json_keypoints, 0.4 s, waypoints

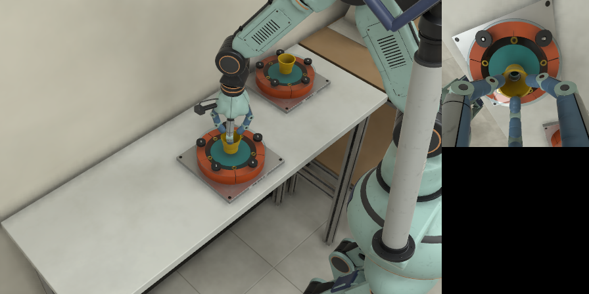R 402 137 951, 1 1 -100, 54 -84 0, 35, tips 0 -26 146, 22 13 146, -22 12 146. Base. Camera -186 945 1932, 42 -55 -72, -79 -61 1
{"arm": {"points": [400.9, 136.6, 1071.0, 386.7, 160.3, 951.0, 416.4, 114.3, 950.9], "thumb": [0.0, -25.6, 146.0], "index": [22.1, 12.7, 146.0], "middle": [-21.9, 12.5, 145.9]}, "base": [0.0, 0.0, 0.000]}

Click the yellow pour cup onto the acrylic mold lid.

{"arm": {"points": [400.5, 136.6, 1075.0, 382.8, 163.9, 955.1, 417.9, 109.4, 955.0], "thumb": [0.0, -27.4, 146.9], "index": [25.6, 15.5, 148.9], "middle": [-27.8, 16.3, 148.8]}, "base": [-0.1, -0.7, 0.000]}
